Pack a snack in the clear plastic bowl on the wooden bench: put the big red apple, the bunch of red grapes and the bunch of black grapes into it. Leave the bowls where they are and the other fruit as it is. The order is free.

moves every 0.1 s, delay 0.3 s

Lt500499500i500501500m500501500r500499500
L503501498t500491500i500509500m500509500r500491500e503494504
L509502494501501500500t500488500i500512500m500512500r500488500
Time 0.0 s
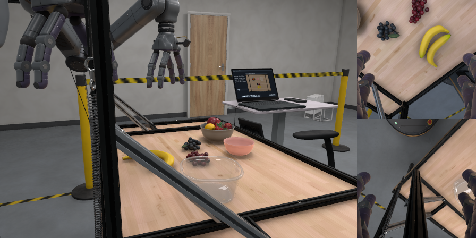C512 R450504379500600500545500589152t522413676i522587676m478587676r478413676e384480303 L491517498500600500455500411152t522588676i522412676m478412676r478588676e398491536

L516503492501503501500t500489500i500511500m500511500r500489500e518487506
L523505491501504501500t500492500i500511500m500511500r500489500
L530508492502506501500t500495500i500511500m500511500r500489500
L536510495502508502500t500495500i500511500m500511500r500489500
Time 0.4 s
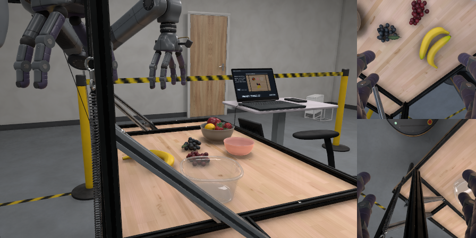C512 R450504379500600500545500589152t522413676i522587676m478587676r478413676e384480303 L495517496499600501453500412133t522576676i522424676m478424676r478576676e403488538

L538511501503509502500t500494500i500511500m500511500r500489500
L538512508503510502500t500493500i500511500m500511500r500489500e533469504
L535513515503510502500t500492500i500511500m500511500r500489500
L533513521503511502500t500492500i500504500m500504500r500496500
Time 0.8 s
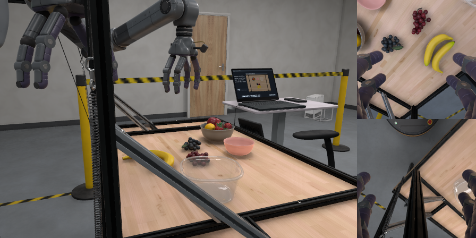C512 R450504379500600500545500589152t522413676i522587676m478587676r478413676e384480303 L510522495495600506443502418113t522568676i522437676m478437676r478563676e418477540

L530513525503512502500t500491500i500504500m500504500r500496500
L528512529504512502500t500491500
L525512530504512502500t500499500i500507500m500507500r500493500e516484495
L523512531504512502500t500492500i500521498m500521498r500479498
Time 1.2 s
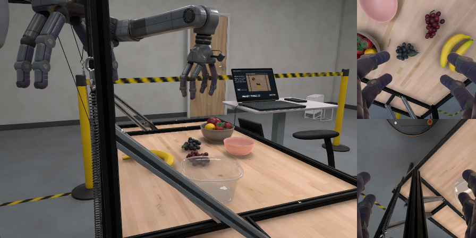C512 R450504379500600500545500589152t522413676i522587676m478587676r478413676e384480303 L524528504491599512430503428094t522558676i522446676m478446676r478554676e431463540

L521512533504513502500t500498500i500500499m500500499r500500499
L519513533504513502500i500495500m500495500r500505500
L517513535505512502500
L516513536505512503500
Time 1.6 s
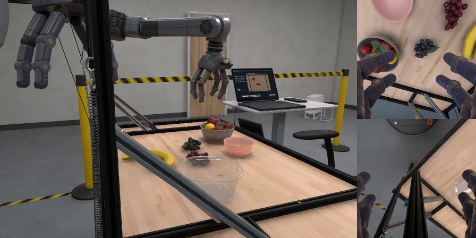C512 R450504379500600500545500589152t522413676i522587676m478587676r478413676e384480303 L535533518489597520418503442073t522551676i522459675m478459675r478541675e437462536

L515513537505512503500
L514514538505511502500i500499500m500499500r500501500
L513514538504510502500
L512513538504510501500
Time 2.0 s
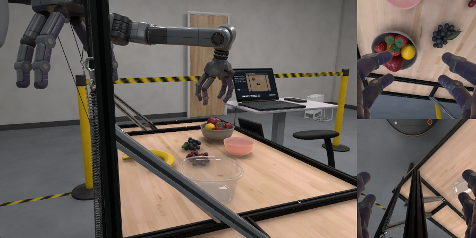C512 R450504379500600500545500589152t522413676i522587676m478587676r478413676e384480303 L542538535489595528409501458084t522552676i522449676m478449676r478551676e442466531

L509512535504509501500
L506511530503506501500
L505508522502504500500
L504505515502503500500
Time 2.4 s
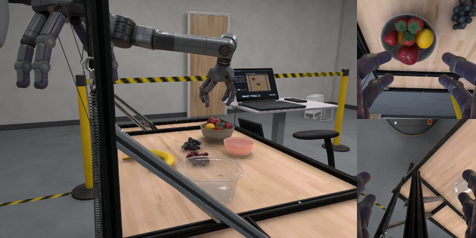C512 R450504379500600500545500589152t522413676i522587676m478587676r478413676e384480303 L547544552490593534404500471084t522552676i522449676m478449676r478551676e446469527

L502503508501502500500
hold
hold
hold
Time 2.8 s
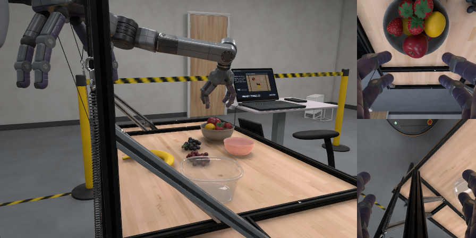C512 R450504379500600500545500589152t522413676i522587676m478587676r478413676e384480303 L548546559490593536403499475084t522552676i522449676m478449676r478551676e448470524

L500500500
L500503501
L500508502
L499512504500501500500
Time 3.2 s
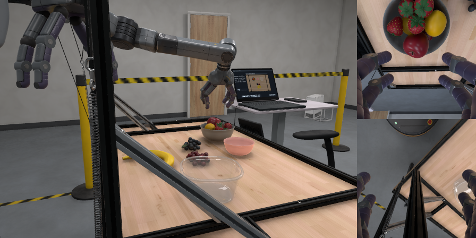C512 R450504379500600500545500589152t522413676i522587676m478587676r478413676e384480303 L548546560491593537403500475084t522552676i522449676m478449676r478551676e448470524

L499516506
L498519507
L499520507
L499520507
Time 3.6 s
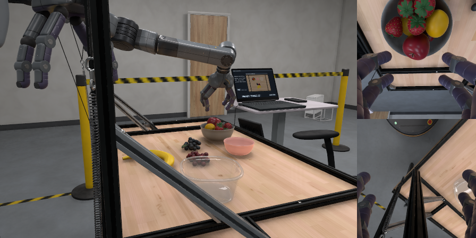C512 R450504379500600500545500589152t522413676i522587676m478587676r478413676e384480303 L548552562491593537403500476084t522552676i522449676m478449676r478551676e448471522

L498520506
L498518506
L498515505
L499513505
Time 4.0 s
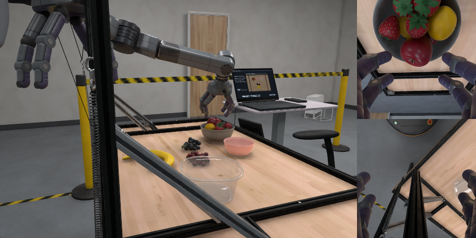C512 R450504379500600500545500589152t522413676i522587676m478587676r478413676e384480303 L547561564490593536403499476084t522552676i522449676m478449676r478551676e450475518

L499512505
L500510503
L500507502
L500505501
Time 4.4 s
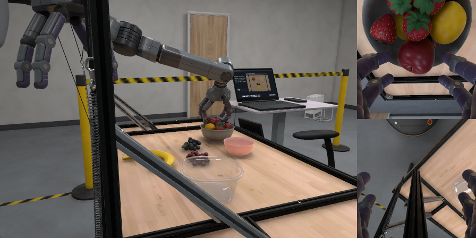C512 R450504379500600500545500589152t522413676i522587676m478587676r478413676e384480303 L547567567491593536403500476084t522552676i522449676m478449676r478551676e452476513

L499505501
L499504501
L500502500
L500501500
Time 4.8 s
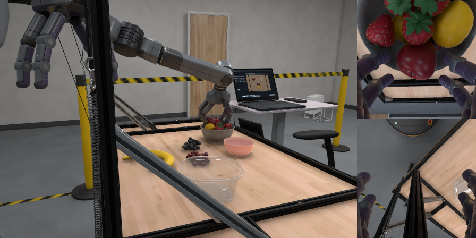C512 R450504379500600500545500589152t522413676i522587676m478587676r478413676e384480303 L547570568491593536403500476084t522552676i522449676m478449676r478551676e454477511

hold
hold
hold
Lt500495500i500505500m500505500r500495500
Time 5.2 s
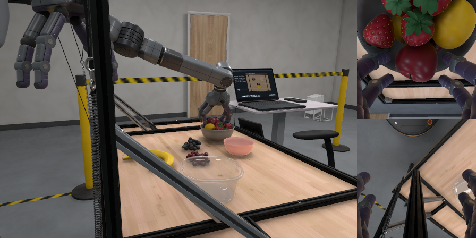C512 R450504379500600500545500589152t522413676i522587676m478587676r478413676e384480303 L547571568491593537403500476084t522552676i522449676m478449676r478551676e454477510

hold
Lt500495500i500505500m500505500r500495500
Lt500495500i500505500m500505500r500495500
Lt500495500i500505500m500505500r500495500
Lt500495500i500505500m500505500r500495500
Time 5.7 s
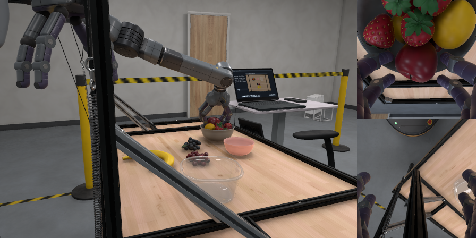C512 R450504379500600500545500589152t522413676i522587676m478587676r478413676e384480303 L547571568491593537403500476076t522547676i522453676m478453676r478547676e454477510

Lt500495500i500505500m500505500r500495500
Lt500499500i500501500m500505500r500495500
Lm500505500r500495500
Lm500505500r500495500
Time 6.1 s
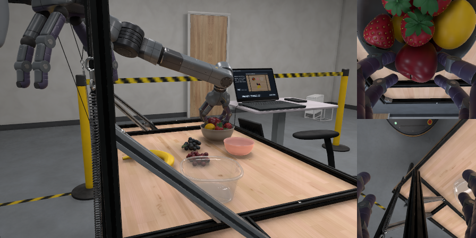C512 R450504379500600500545500589152t522413676i522587676m478587676r478413676e384480303 L547571568491593537403500476066t522542676i522457676m478458676r478542676e454477510

Lm500505500r500495500
Lm500505500r500495500
Lm500505500r500495500
Lm500505500r500495500
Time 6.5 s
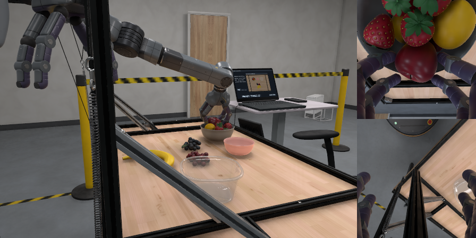C512 R450504379500600500545500589152t522413676i522587676m478587676r478413676e384480303 L547571568491593537403500476067t522543676i522457676m478464676r478536676e454477510

Lm500505500r500495500
Lm500505500r500495500
Lm500505500r500495500
Lm500505500r500499500
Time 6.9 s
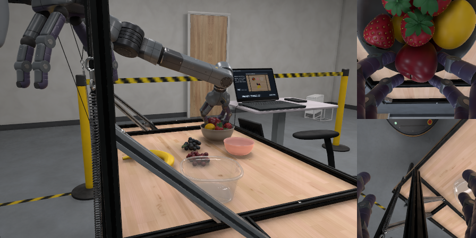C512 R450504379500600500545500589152t522413676i522587676m478587676r478413676e384480303 L547571568491593537403500476067t522543676i522457676m478470676r478530676e454477510

Lt500494499i500508499m500507498r500493498
Lt500487497i500517497m500515495r500485495
Lt500481495i500525494m500522491r500476491
Lt500483496i500525494m500519493r500479492
Li500526494m500515495
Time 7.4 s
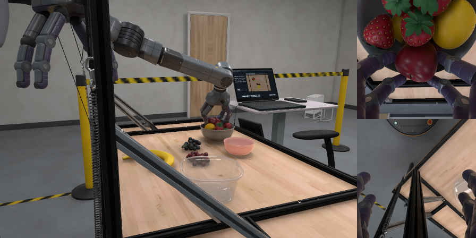C512 R450504379500600500545500589152t522413676i522587676m478587676r478413676e384480303 L547571568491593537403500476064t522541676i522458676m478475675r478526676e454477510

Li500525494r500483494
L500499500
L500498500
L500497500
L500496500
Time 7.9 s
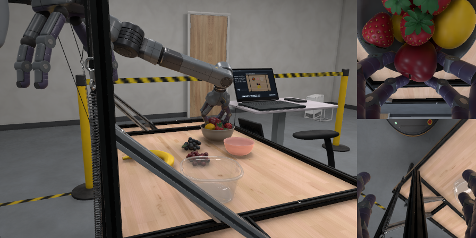C512 R450504379500600500545500589152t522413676i522587676m478587676r478413676e384480303 L547571568491593537403500476063t523540675i522458676m478478674r478523674e454477510

L499495501
L499493501
L500491501
L500489500
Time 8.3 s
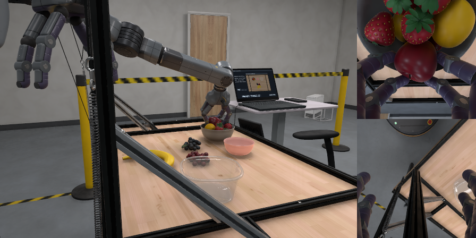C512 R450504379500600500545500589152t522413676i522587676m478587676r478413676e384480303 L547570568491593537403500476063t523540675i522458676m478478674r478523674e454477511

L499487500
L499484502
L499481502
L499478500
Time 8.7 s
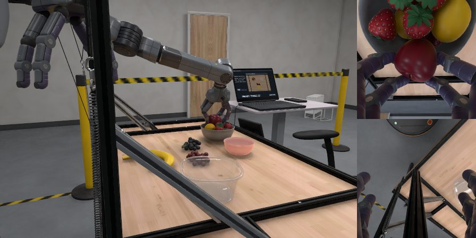C512 R450504379500600500545500589152t522413676i522587676m478587676r478413676e384480303 L547566568491593537403500476063t523540675i522458676m478478674r478523674e451476515

L499474497
L499471492499500500500
L497472484498501500500m500514496
L495476472496501500500
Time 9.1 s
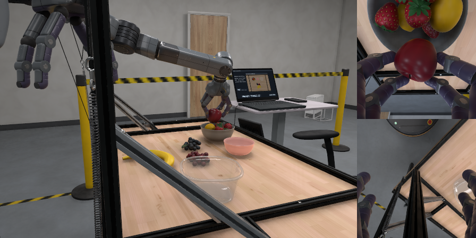C512 R450504379500600500545500589152t522413676i522587676m478587676r478413676e384480303 L546557568491593537403500476063t523540675i522458676m478478674r478523674e448473522

L494482462495501500500
L495487457494502500500e491490513
L495491456494502500500
L494494456493502500500
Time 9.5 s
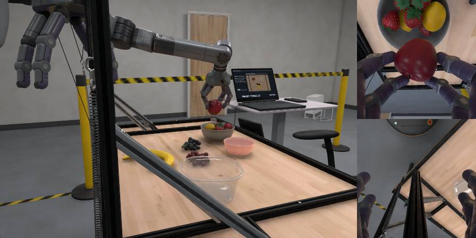C512 R450504379500600500545500589152t522413676i522587676m478587676r478413676e384480303 L545546559493594534402500478063t523540675i522458676m478479674r478523674e442468530

L493497456493502500500
L493498457493502500500
L493500456492502500500
L493500455492502500500
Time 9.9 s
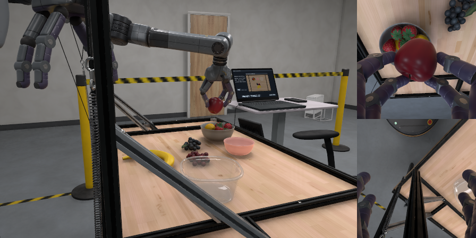C512 R450504379500600500545500589152t522413676i522587676m478587676r478413676e384480303 L543542539494596526402499481063t523540675i522458676m478479674r478523674e439465534

L493500453492502500500
L493499454492503500500i501525494m501513496r501484495
L493499455492503500500e499503499
L492499456492502499500
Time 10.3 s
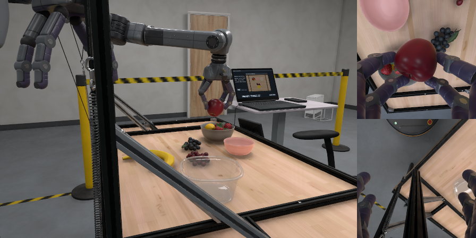C512 R450504379500600500545500589152t522413676i522587676m478587676r478413676e384480303 L540542520496599516401498485063t523540675i522458676m478479674r478523674e437466535

L492500457492503499500
L493500457492503500500
L493500457492503500500
L493500456493503499500
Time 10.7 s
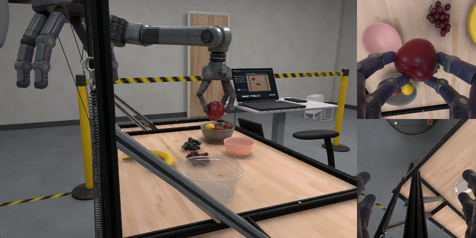C512 R450504379500600500545500589152t522413676i522587676m478587676r478413676e384480303 L537542499497600505401498489063t523540675i522458676m478479675r478523675e437468534

L493501456493503499500
L494502455492502500500
L493502455492502500500
L493501456493503499500i501525493m501512495r501484494
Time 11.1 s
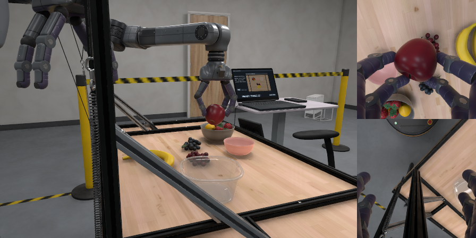C512 R450504379500600500545500589152t522413676i522587676m478587676r478413676e384480303 L534542480498600495400498494063t523540675i522458676m478479675r478523675e437473531

L492501457493503499500
L492501456493502499500i501525494m501512496r501484495
L491502456493502499500i501525493m501512496r501484494
L490505456494502500500i501525493m501512496r501484494
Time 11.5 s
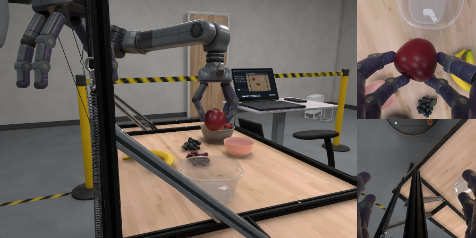C512 R450504379500600500545500589152t522413676i522587676m478587676r478413676e384480303 L531543459498599484400498498063t523540675i522458676m478479674r478523675e439480526

L491507457494502500500i501525493m501512496r501484494
L493509458495502499500i501525494m501512496r501484494
L493512461495502499500i501525494m501512496r501484494
L493515466496502499500i501525494m501512496r501484494
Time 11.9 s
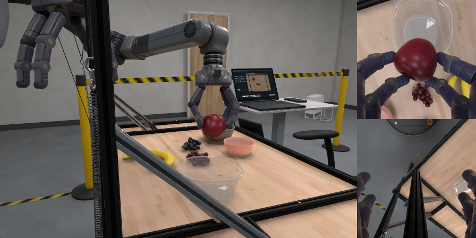C512 R450504379500600500545500589152t522413676i522587676m478587676r478413676e384480303 L527545440498597475400499501063t523540675i522458675m478479674r478523675e440487519

L494517474497501499500i501525494m501512496r501484494
L495518482i501525494m501512496r501484494
L496518489i501525494m501512496r501484494
L499515495i501525494m501511496r501484494
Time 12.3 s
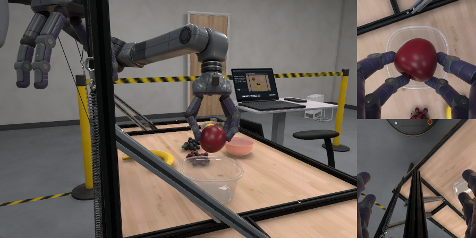C512 R450504379500600500545500589152t522413676i522587676m478587676r478413676e384480303 L524551423498595469400500505063t523540675i522458675m478479674r478523675e441493512

L500511499i501525494m501511496r501484494
Li501525494m501511496r501484494
Li501525494m501511497r501484495
Li502525494m502511497r501484495
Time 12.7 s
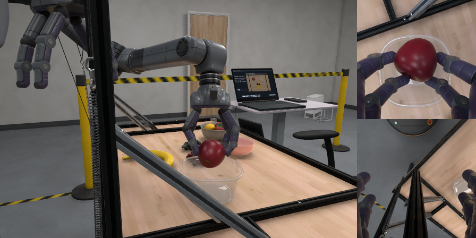C512 R450504379500600500545500589152t522413676i522587676m478587676r478413676e384480303 L523558419499595468400500505063t523540675i522458675m478479674r478523675e440495509

Li502525494m502511497r502484495
L500501500i502525494m502511496r502484494
L500503500i502525494m502511496r502484494
L499505500499500500500i502525494m502511496r502484494
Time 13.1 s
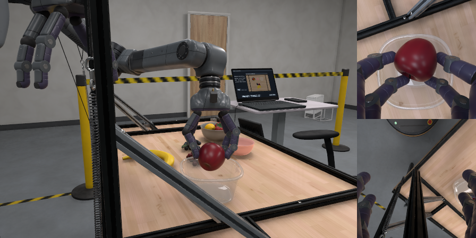C512 R450504379500600500545500589152t522413676i522587676m478587676r478413676e384480303 L523559419499595468400500504063t523540675i522458675m478479674r478523675e440495509

L499505500i502525494m502511497r502484494
L499505500i502525494m502511497r502484494
L500505500i502525494m502511497r502484494
L500505500i502525494m502511497r502484494
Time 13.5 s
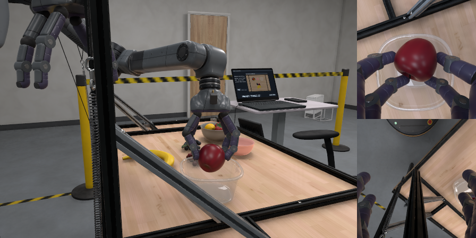C512 R450504379500600500545500589152t522413676i522587676m478587676r478413676e384480303 L523560419499595468400500504063t523540675i522458675m478479674r478523675e439496509

L500505500i502525494m502511496r502484494
L500505500i502525494m502511496r502484494
L500505500i502525494m502511497r502484494
L499505500i502525494m502511497r502484494
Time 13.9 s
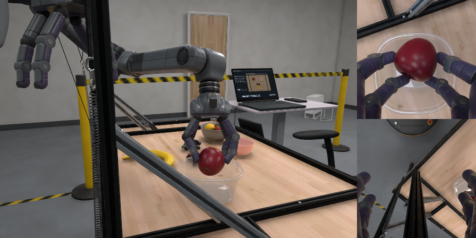C512 R450504379500600500545500589152t522413676i522587676m478587676r478413676e384480303 L523563419499595467400500504063t523540675i522458675m478479675r478523675e439497509

L499505500i502525494m502511497r502484494
L500505500i502526494m502511497r502484494
L500505500i502526494m502511496r502484494
L500506499i502526494m502511496r502484494
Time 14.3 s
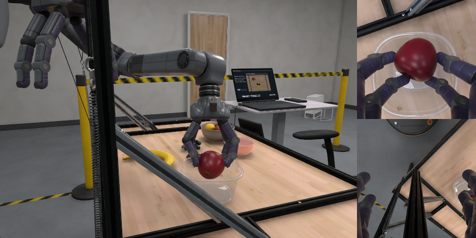C512 R450504379500600500545500589152t522413676i522587676m478587676r478413676e384480303 L523565419499595467400500504063t523540675i522458675m478479675r478523675e439497508

L499506499i502525494m502510496r502484494
L499505500i502525494m502510497r502484494
L500505501i502525494m502510497r502484494
L500505500i502526494m502510497r502484494
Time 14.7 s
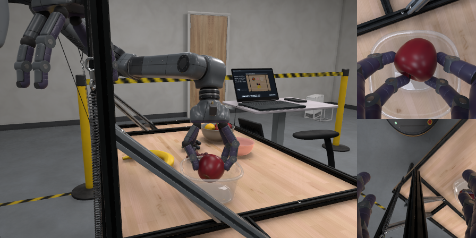C512 R450504379500600500545500589152t522413676i522587676m478587676r478413676e384480303 L523568419499595467400500504063t523540675i522458675m478479675r478523675e438498508

L500505500i502526494m502510497r502484494
L499505500i502526494m502510497r502484494
L499505500i502526494m502510497r502484494
L500505500i502526494m502510497r502484494
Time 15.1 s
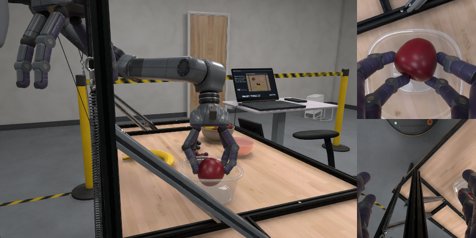C512 R450504379500600500545500589152t522413676i522587676m478587676r478413676e384480303 L523570419499595467400500504063t523540675i522458675m478479675r478523675e438498507

L500505500i502526494m502510497r502484494
L500505500i502526494m502510497r502484494
L500505500i502526494m502510497r502484494
L500505500i502526494m502510497r502484494
